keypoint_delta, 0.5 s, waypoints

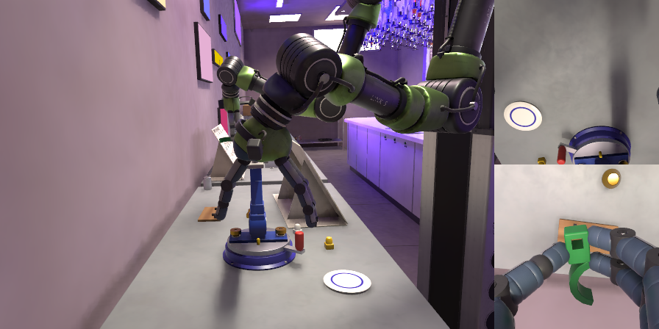R -49 133 1314, 6 100 0, 17 -1 -99, 11, tips 0 -13 144, 12 15 146, -12 15 146. L 21 182 558, 0 100 0, -96 0 27, 126, tips 0 75 145, 12 -74 147, -12 -74 147. Base. Camera 415, -1 18 98, 100 4 0

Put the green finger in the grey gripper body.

R479488295492501485508500516t500524488i500476488m500478490 L500500500
